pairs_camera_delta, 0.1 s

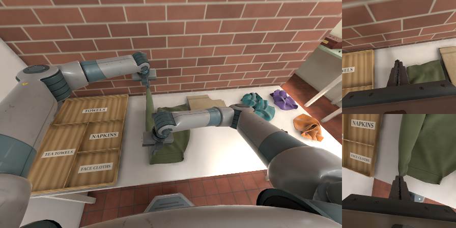R -98 196 635, -28 63 72, 94 3 35, 3. L -154 -186 820, -5 19 98, 99 -9 7, 4. Base. Head -7 51. Camera 1567, 0 -63 -78

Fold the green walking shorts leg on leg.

R: position x=-17 y=+6 z=-5 rotation rx=+0.0 ry=-0.1 rz=+0.1 grip=+1 | L: position x=-17 y=+6 z=-5 rotation rx=-0.1 ry=+0.0 rz=+0.0 grip=-4 | base forward=+3 left=-12 turn_left=+0.0
